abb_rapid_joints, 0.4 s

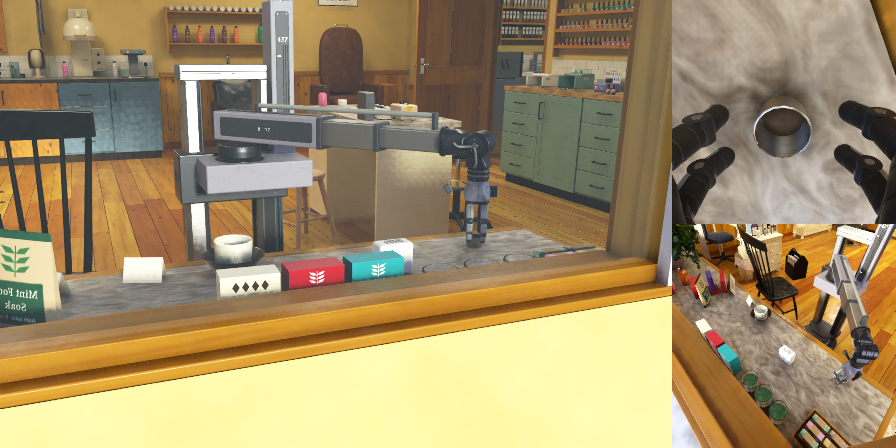R joints -39 164 164 0 -90 -112, 678 509 39, 0 0 -100, -87 49 0, 78, tips 18 -47 147, 18 47 147, -18 47 147, -18 -47 147. Torso joints 615. Camera 2178 -479 537, -90 35 -26, 36 93 0
MoveAbsJ [-39.1,164.4,164.4,-0.1,-90.0,-111.8], vmax, fine, tool0;
g_MoveTo 78.0;
Set_thumb [18.0,-46.8,147.0];
Set_index [18.4,47.1,146.8];
Set_middle [-18.4,47.1,146.9];
Set_ring [-18.4,-47.4,146.9];
Set_torso [615.0];

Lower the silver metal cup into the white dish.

g_MoveTo 78.2;
Set_index [18.4,48.2,146.7];
Set_middle [-18.4,47.9,146.9];
Set_ring [-18.4,-47.1,146.9];
Set_torso [606.4];
